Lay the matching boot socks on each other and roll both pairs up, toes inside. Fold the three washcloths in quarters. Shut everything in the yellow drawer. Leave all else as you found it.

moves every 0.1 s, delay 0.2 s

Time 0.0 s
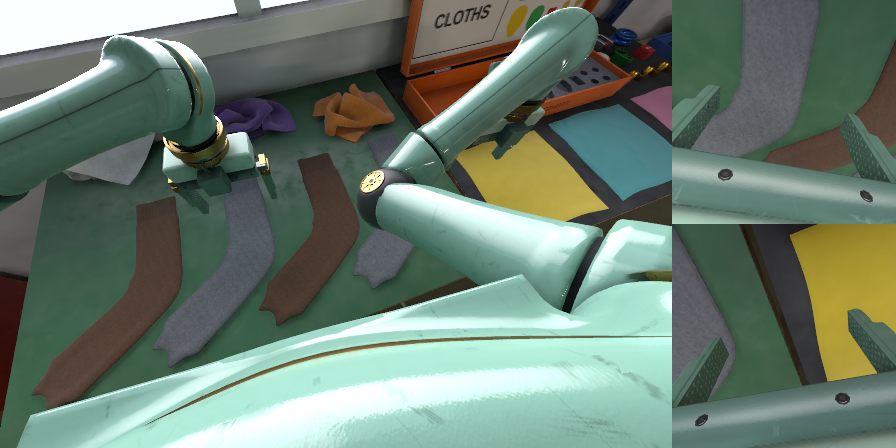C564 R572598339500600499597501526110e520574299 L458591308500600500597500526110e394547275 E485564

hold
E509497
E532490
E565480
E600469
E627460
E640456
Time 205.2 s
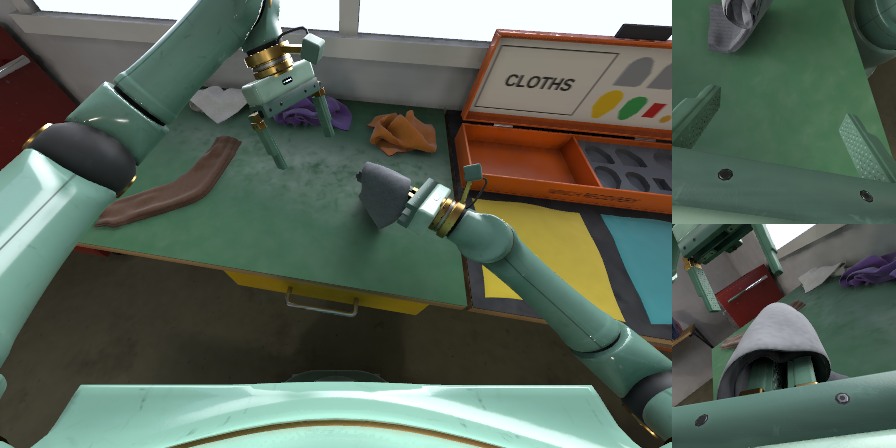C557 R519582333420497559556530577007e609592245 L488574340531591471432500427109e425548305 E500557

R501498500488498511500
R501499500485499512500
R499499499484499512500
R499499499484499512500e501498502
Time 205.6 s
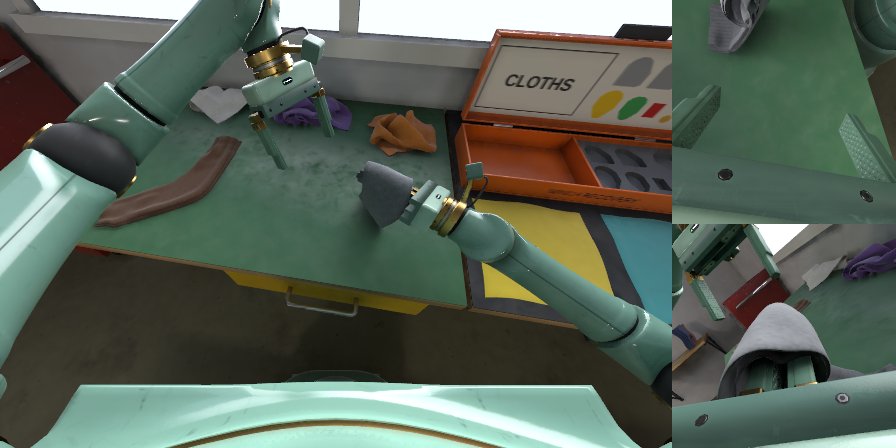C557 R519581333419496559551544574007e615586249 L488574340531591471432500427109e426548305 E500557

R499499499484499512500e511484512
R500499500484499512500e512482513
R500500500484499512500
R499500499484499512500
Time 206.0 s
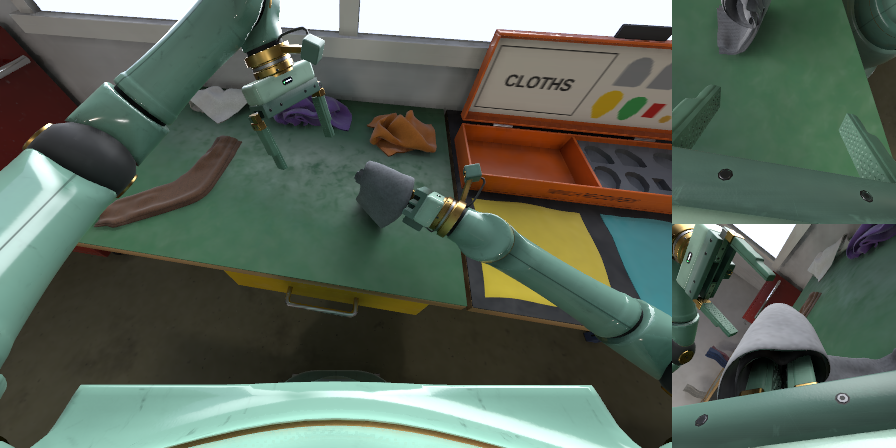C557 R519581333419496559541568561007e617584251 L488574340531591471432500427109e426548305 E500557

R499501499484499512500
R500501500484499512500
R499502499483499512500
R499502500483499511500
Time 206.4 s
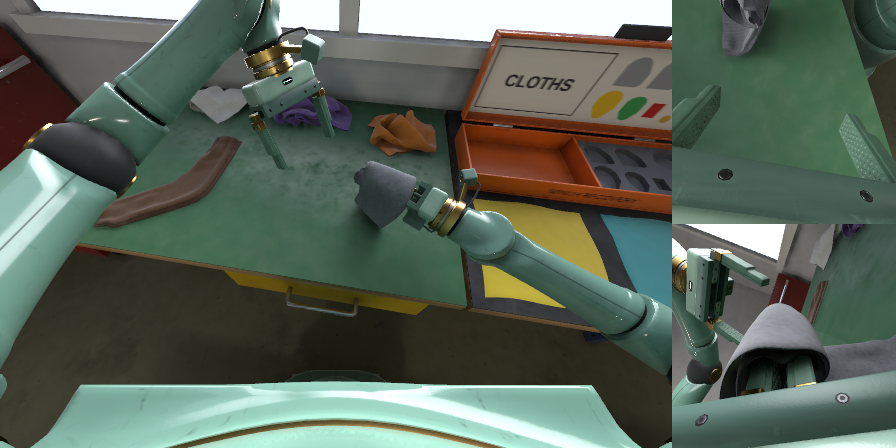C557 R519582333419496558527586543007e618582253 L488574340531591471432500427109e426548305 E500557

R500503500483499511500
R500503500484500511500
R499503500484500512500
R499502500483500512500
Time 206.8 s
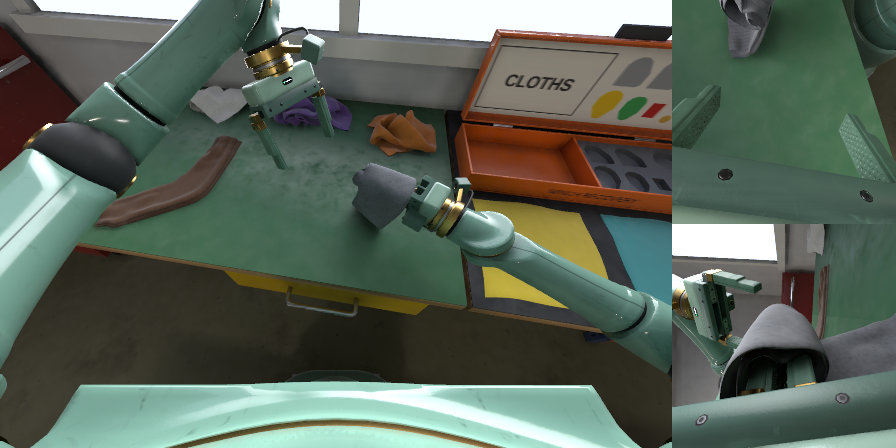C557 R519583333419497558511597520007e618581253 L488574340531591471432500427109e426548305 E500557

R499503499483499512500
R500503499483499511500
R500503499483500511500
R500502500484500511500
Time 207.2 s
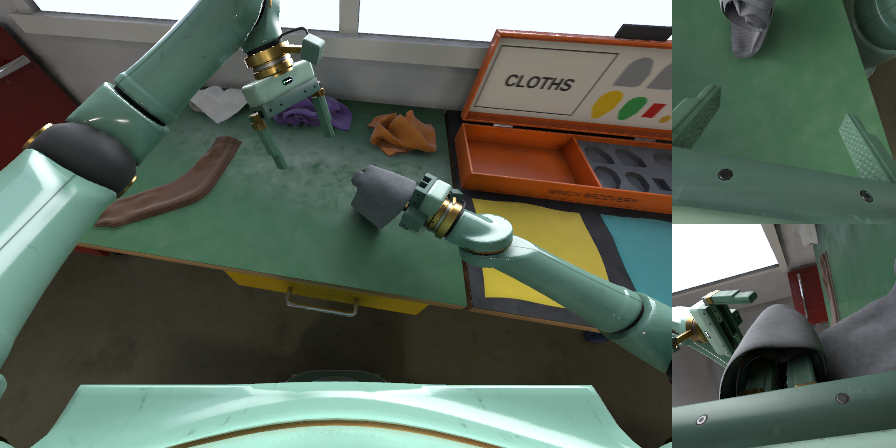C557 R518584333419498558494600496007e618581253 L488574340531591471432500427109e426548305 E500557

R499503500484500512500
R499503500483500512500
R499502500483500512500
R500502500484500511500
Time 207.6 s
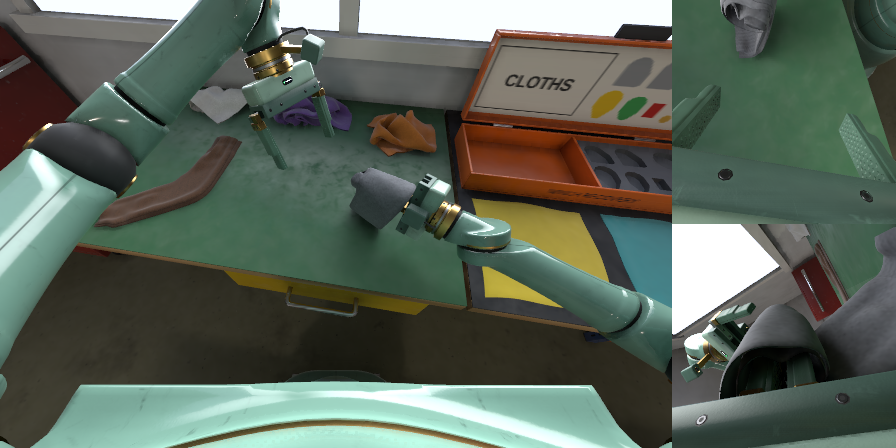C557 R518586333419498559478594472007e618581254 L488574340531591471432500427109e426548305 E500557

R500502499484500511500
R500503499484500511500
R499503499483500512500
R499503500483500512500
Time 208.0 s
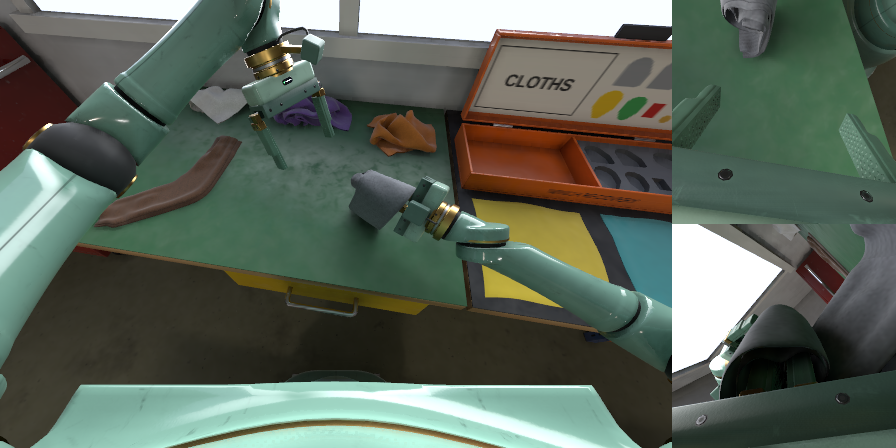C557 R518587334419500559464579451007e618581254 L488574340531591471432500427109e426548305 E500557

R499503500483500511500
R499502500484500511500
R499502500484500511500
R499502499483500512500
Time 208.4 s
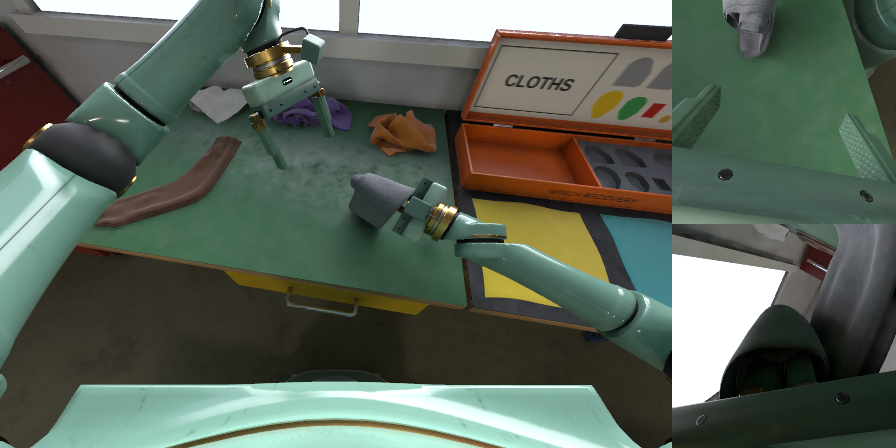C557 R518588334419501559452558434007e618581254 L488574340531591471432500427109e426548305 E500557

R500502499483500512500
R500501499484501512500
R499499500484501511500
R499499500484500512500
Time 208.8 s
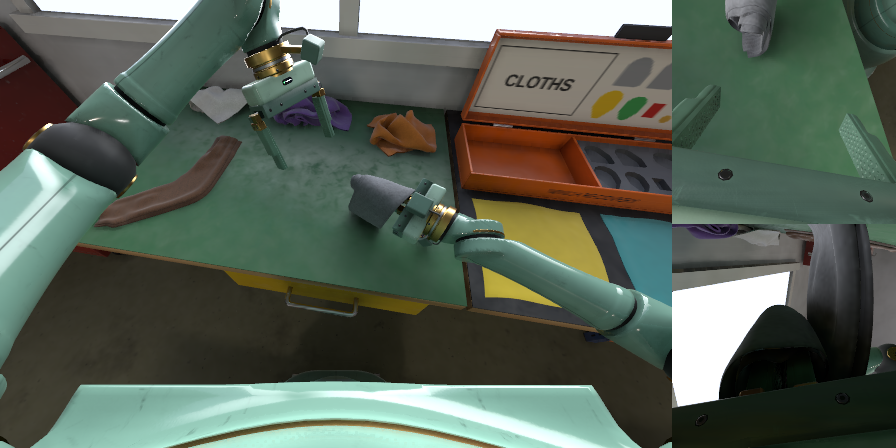C557 R518590334419501559445532423007e618581255 L488574340531591471432500427109e426548305 E500557

R499499500484500512500
R500500500484500512500
R499499499484500512500
R500500499484501511500
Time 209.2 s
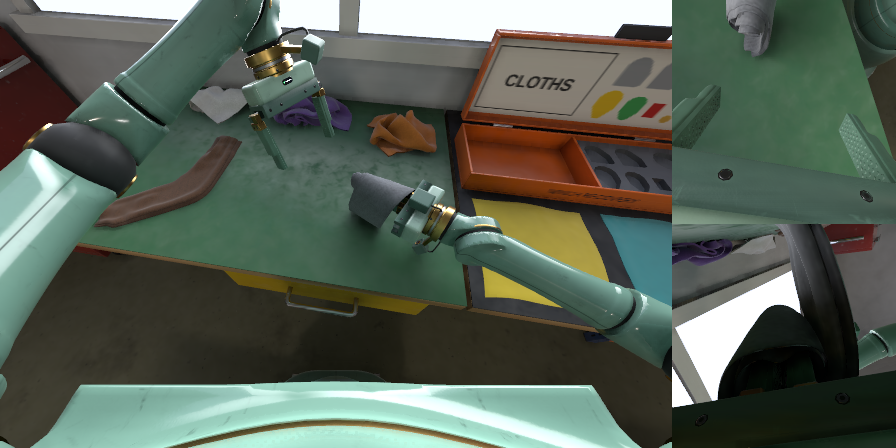C557 R517590334419502559441503419006e617581255 L488574340531591471432500427109e426548305 E500557

R500499499484501511500
R500499499484500512500
R500499500484500512500
R500500501484501512500e498503498
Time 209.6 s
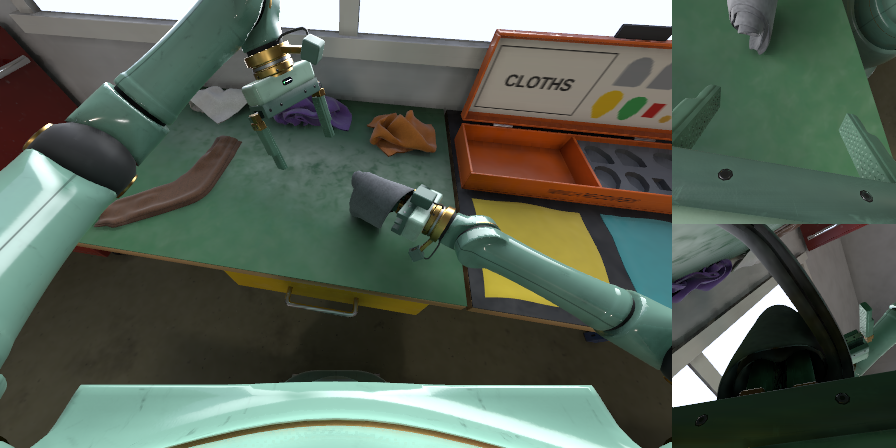C557 R517590334419502559442475422006e617582255 L488574340531591471432500427109e426548305 E500557

R499499500484501512500
R499499499484500512500
R500499499484500512500
R500500500484500511500
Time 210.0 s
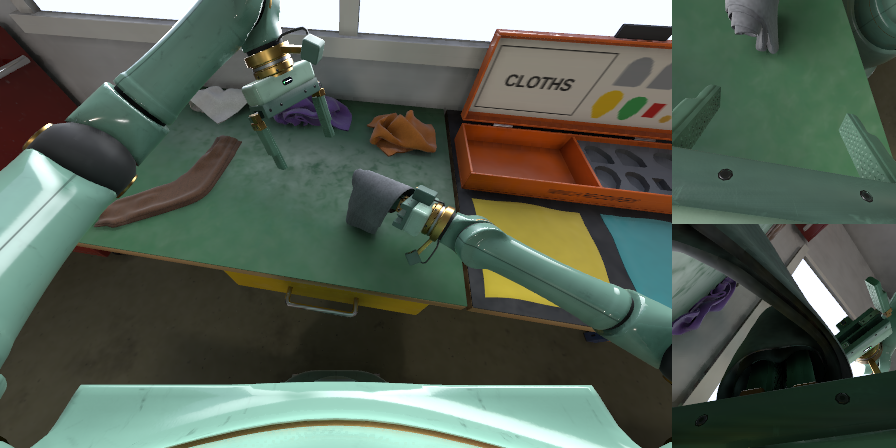C557 R517590334419502559449448432006e617582255 L488574340531591471432500427109e426548305 E500557

R500500500484500511500
R500499500484500512500
R500499499483501512500
R499499499484501512500
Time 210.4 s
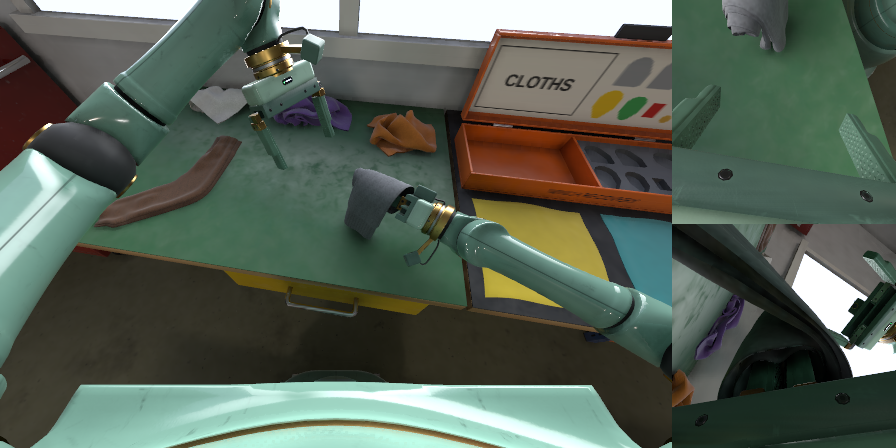C557 R517590334419503559459426447006e617581255 L488574340531591471432500427109e426548305 E500557

R500500500484500511500
R499500499484500511500
R500499499484501511500
R500500500484501512500
